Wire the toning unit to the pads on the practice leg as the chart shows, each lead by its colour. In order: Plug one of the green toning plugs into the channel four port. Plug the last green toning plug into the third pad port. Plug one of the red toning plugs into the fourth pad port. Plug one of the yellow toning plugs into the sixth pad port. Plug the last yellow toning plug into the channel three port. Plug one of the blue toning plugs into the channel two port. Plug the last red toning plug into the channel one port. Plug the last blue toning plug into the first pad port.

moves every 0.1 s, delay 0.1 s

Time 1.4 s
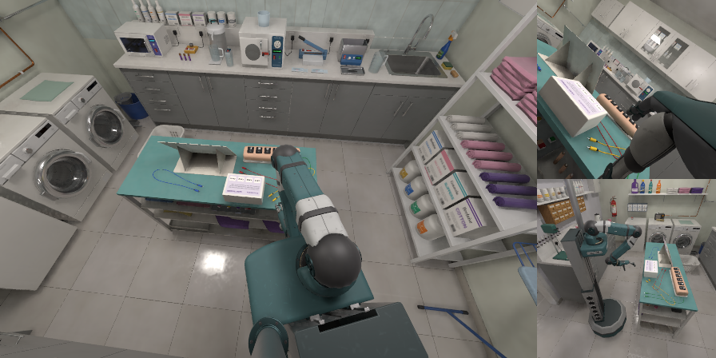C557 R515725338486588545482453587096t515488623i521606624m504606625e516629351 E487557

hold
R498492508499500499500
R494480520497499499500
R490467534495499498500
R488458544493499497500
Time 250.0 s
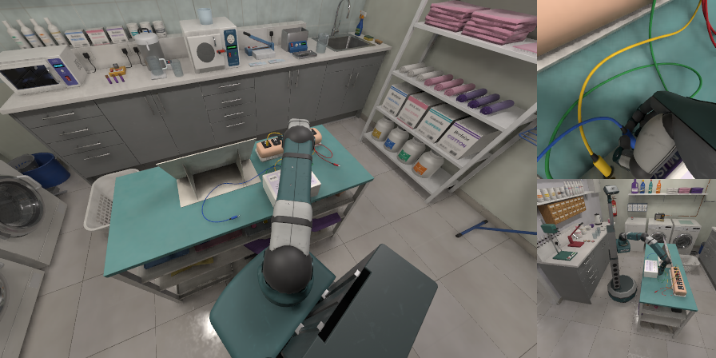C550 R523698421447566447564572526000t518535605i519556607m506543570e523596363 E456550

R501500500t502512494i503488493m500500497
R502500499m500500497
R502500498t502513494m500500497
R502499496
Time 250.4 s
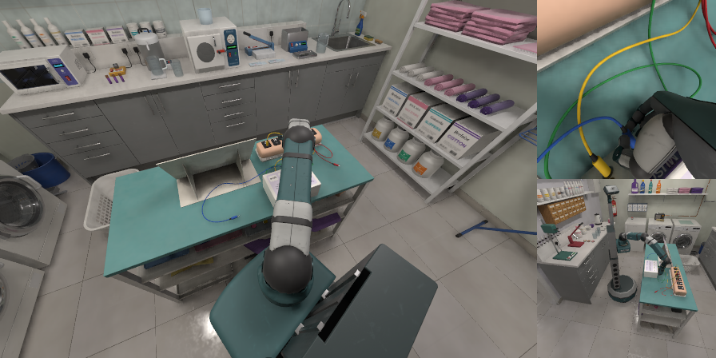C550 R523698421447566447564572526000t519536605i519556607m506543567e524596362 E456550

R502499496m500500497
R503500496
R503500495
R503500494t500512494m500501499
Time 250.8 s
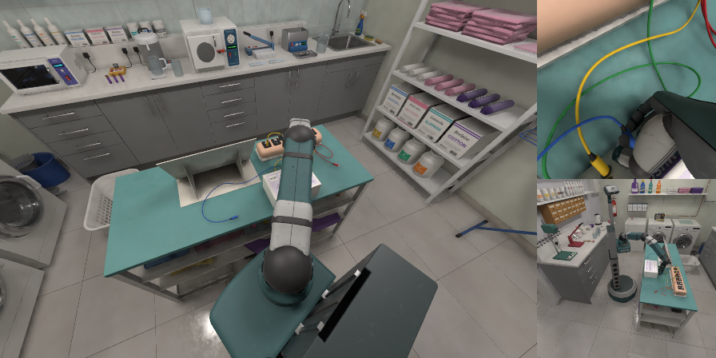C550 R524698420447566447564572526000t519536605i519556607m506543564e524595362 E456550

R500499500
hold
hold
hold
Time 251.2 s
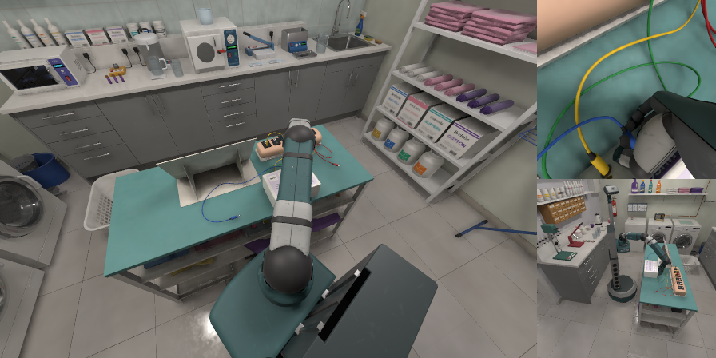C550 R524697421447566447564572526000t518536605i519556607m506544563e524595363 E456550

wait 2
R501500500
R501500499
hold
R501500498
R501500497
R501500496
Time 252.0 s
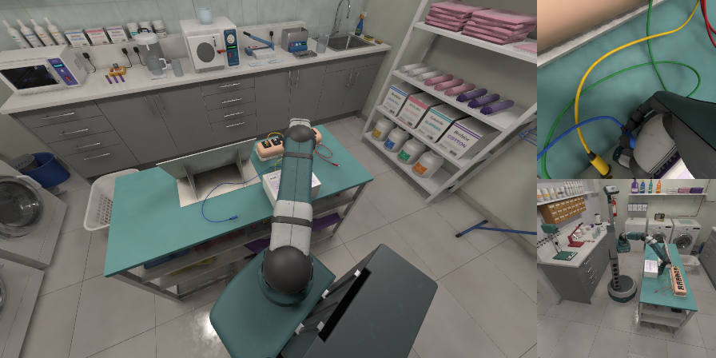C550 R524697420447566447564572526000t518536605i519556607m506544563e524594362 E456550

hold
hold
R502500497
hold
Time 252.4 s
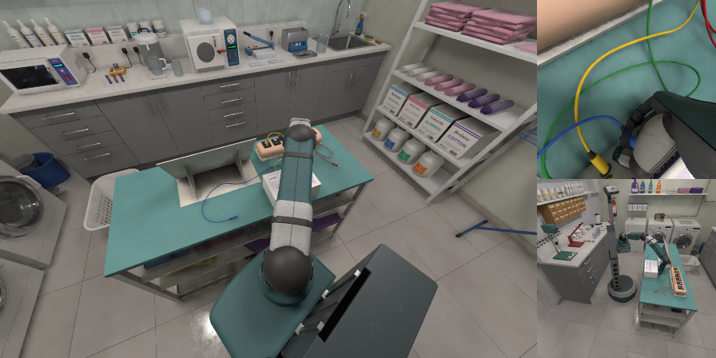C550 R524697420447566447564572526000t519536605i519556607m506544563e524594362 E456550

R501500497
hold
Rt500508496i501492496
R500500499t500501499i500498499
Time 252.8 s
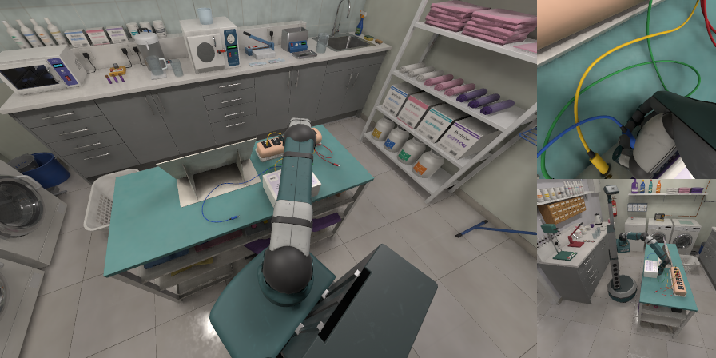C550 R524697420447566447564572526000t519535605i519556607m506544563e524594362 E456550

R500500500t500498500i500501500
Rt500496501i499503500
Rt500495500i500504499
Ri500503500
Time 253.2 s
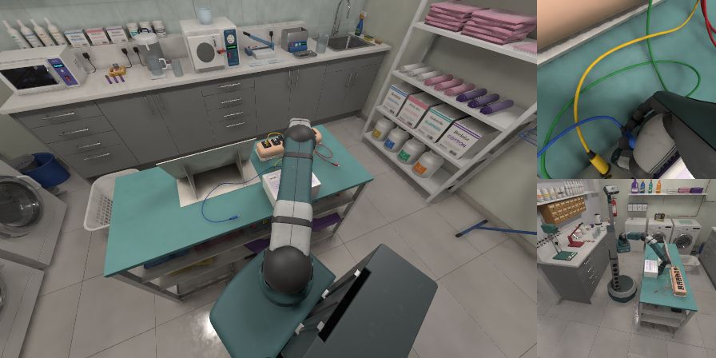C550 R524697420447566447564572526005t519531606i518559607m506544563e524594362 E456550

Rt500500499i500504500m500499503
Rt499501500m500500506
Rm500499507
Rt499500501i499501501m500500506
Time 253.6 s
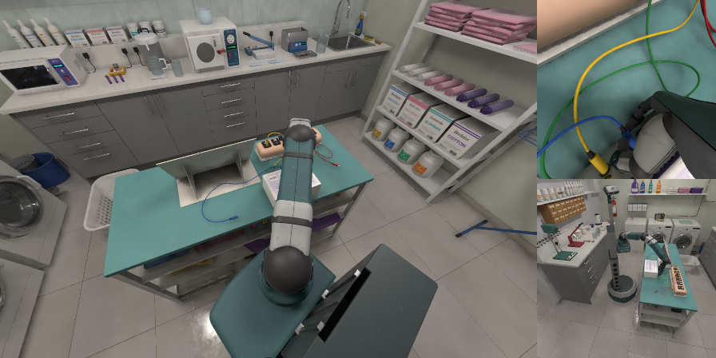C550 R524697420447566447564572526007t518531606i518563607m506543570e524594362 E456550

Rm500500505
R504494504
R509486510500501500500
R510470512501501500500
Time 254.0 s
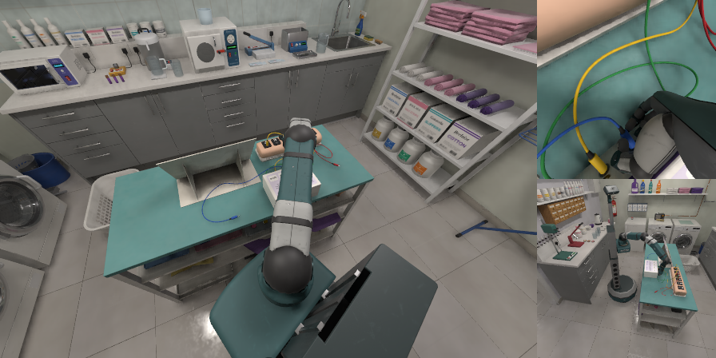C550 R525695422446566448564572526008t517531606i518564608m506543574e525595362 E456550

R508457512502499500500
R510449511505496500500
R517450510508494501500
R531462510512491500500
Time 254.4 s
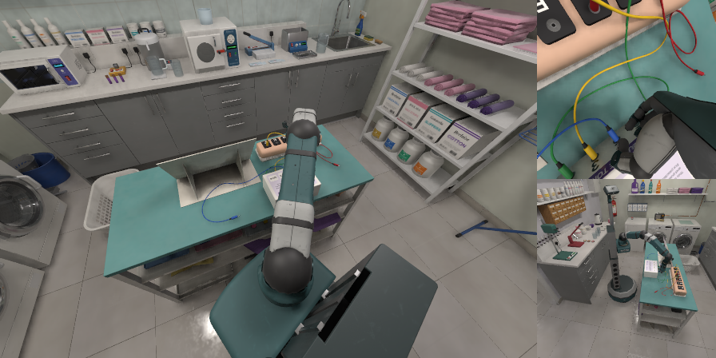C550 R532674427449571451562570536008t517531606i518564608m506543574e526586359 E456550

R543478511517487499500
R551490512519485497500
R552494512519484495500
R552494512519484492500
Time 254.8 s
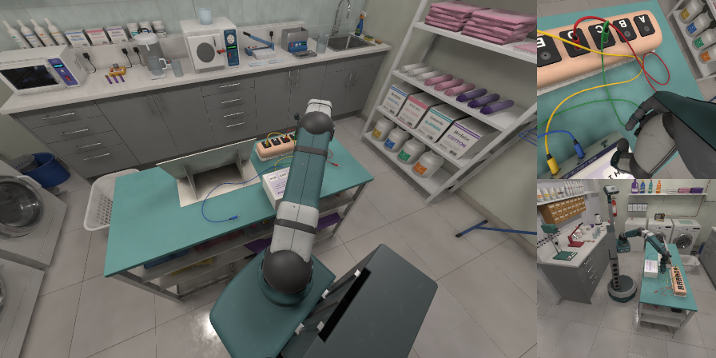C550 R553670433463584461554554565008t517531606i518564608m506543574e534578354 E456550

R553494511519483490500
R555497512518483488500
R555504512516484486500
R552513511515486485500
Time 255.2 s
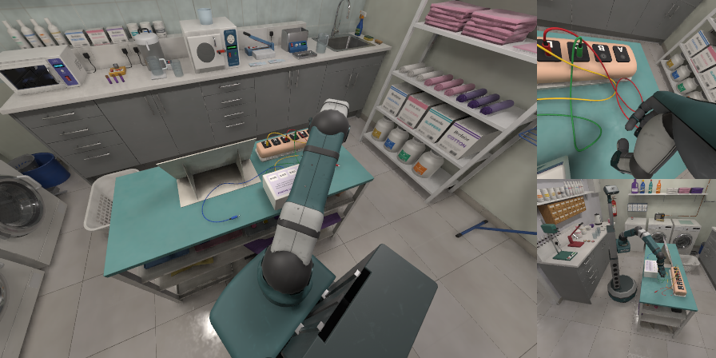C550 R576670438486596477543527586008t517531606i518564608m506543574e541576350 E456550

R549521509513487485500
R546528505511488484500
R544533503510490485500
R537538501508492487500
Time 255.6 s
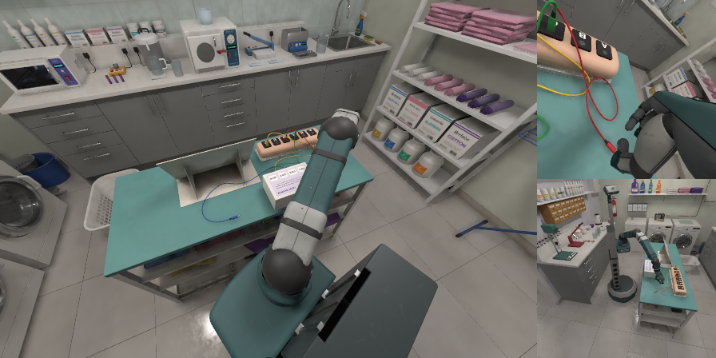C550 R593680441506599489533508594008t517531606i518564608m506543574e547582350 E456550

R528540501505495490500
R517537501503497494500
R508531499
R502519499
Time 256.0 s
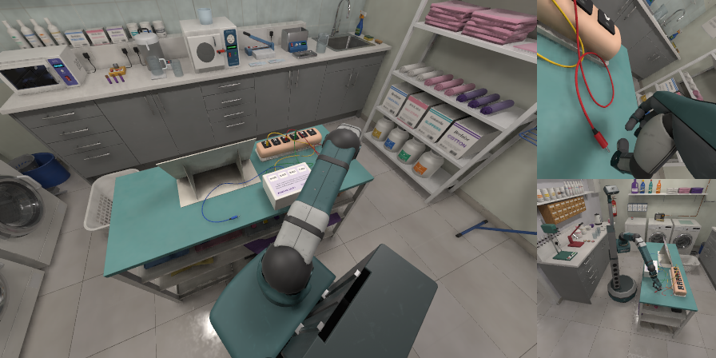C550 R601695441516599494529501596008t517531606i518564608m506543574e552592352 E456550

hold
R500501500
R500500499
Rt500497500i500503500
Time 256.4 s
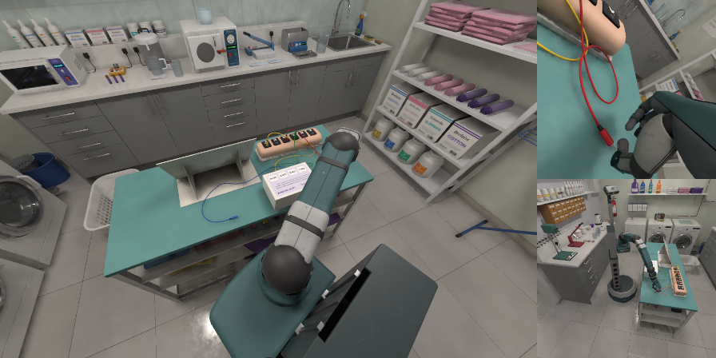C550 R602696441516599495529500596008t517531606i518564608m506543574e552593352 E456550

R496505501500499499500
R492511502500497499500
R491516503t500499500
R493516503500498499500
